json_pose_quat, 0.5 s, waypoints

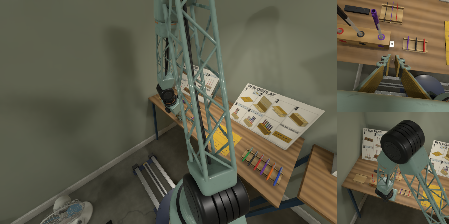R 484 -320 38, 0 -42 -91, -100 0 0, 16. Camera 45 157 684, 58 -47 -67, -63 -78 0
{"arm": {"position": [0.484, -0.320, 0.038], "rotation": [0.153, 0.690, -0.691, 0.152], "gripper": 0.016}}

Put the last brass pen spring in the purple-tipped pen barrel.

{"arm": {"position": [0.484, -0.320, 0.039], "gripper": 0.000}}
